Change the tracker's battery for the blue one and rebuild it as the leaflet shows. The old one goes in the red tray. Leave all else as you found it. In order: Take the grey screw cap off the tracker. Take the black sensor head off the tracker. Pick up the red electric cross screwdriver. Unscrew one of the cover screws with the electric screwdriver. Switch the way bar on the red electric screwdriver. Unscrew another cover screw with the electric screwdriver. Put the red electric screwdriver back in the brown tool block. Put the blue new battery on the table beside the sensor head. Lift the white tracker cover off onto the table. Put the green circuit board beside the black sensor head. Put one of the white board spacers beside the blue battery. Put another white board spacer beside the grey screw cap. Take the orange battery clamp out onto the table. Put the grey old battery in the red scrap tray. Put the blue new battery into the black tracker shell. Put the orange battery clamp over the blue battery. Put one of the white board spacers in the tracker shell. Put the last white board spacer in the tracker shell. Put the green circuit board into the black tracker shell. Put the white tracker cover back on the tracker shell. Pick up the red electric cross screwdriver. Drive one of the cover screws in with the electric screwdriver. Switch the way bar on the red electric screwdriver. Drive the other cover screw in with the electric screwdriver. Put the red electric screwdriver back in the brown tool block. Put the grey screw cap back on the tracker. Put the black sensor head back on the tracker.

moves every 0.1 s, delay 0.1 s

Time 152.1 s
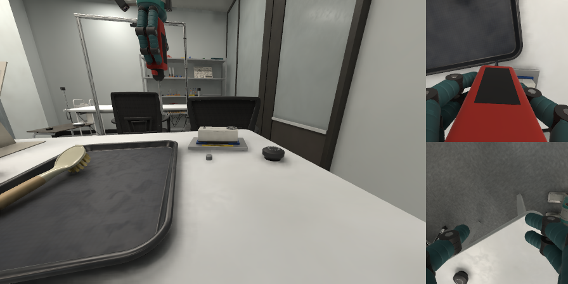C517 R596496279504599515462516409065t500459646i512541647m488541647e634451209 L468476362500600499505501600035t500525645i512473646m488473646e413443322 E522517

L531500525501500500500
L529500524e537495510
L529504523
L528507521
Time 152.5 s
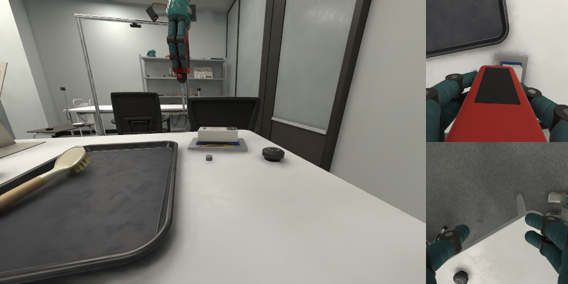C517 R596497279503599515462515409065t500459646i512541647m488541647e634452209 L481478373500600499505501600035t500525645i512473646m488473646e430441327 E522517

L525510518
L519512513
L514509509
L509506506
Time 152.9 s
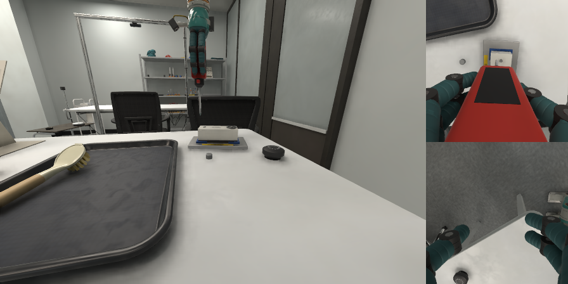C517 R596495279504599515462516409065t500459646i512541647m488541647e634451209 L491481380500600499505501600035t500525645i512473646m488473646e441442329 E522517

L506503503
hold
hold
hold
